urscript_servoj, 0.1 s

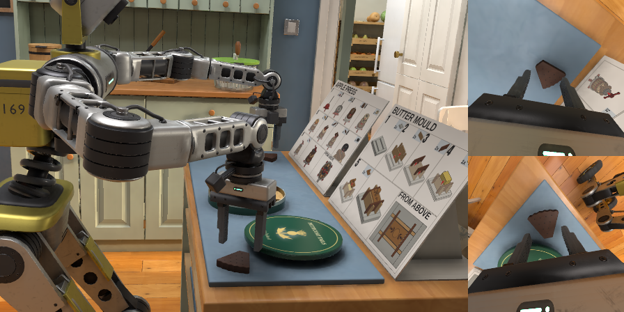R joints 82 66 -89 117 -96 86 -11, 385 -275 60, 0 0 -100, -88 48 0, 60. L joints 90 51 -100 51 -83 82 -73, 539 461 60, 0 0 -100, 95 30 0, 60. Torso joints 355. Base. Camera 274 -1185 471, 10 96 -26, 100 -9 5
servoj([1.4299, 1.1523, -1.5457, 2.0379, -1.6691, 1.5015, -0.1876]) # right
rq_move(116) # right
servoj([1.5705, 0.8826, -1.7473, 0.8820, -1.4561, 1.4358, -1.2767]) # left
rq_move(116) # left
set_torso([0.355])
set_base([0.000, 0.000, 0.0000])

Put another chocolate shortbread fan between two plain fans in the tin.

servoj([1.3980, 1.1505, -1.5607, 2.0292, -1.6995, 1.4682, -0.1909]) # right
set_base([0.000, 0.000, -0.0002])
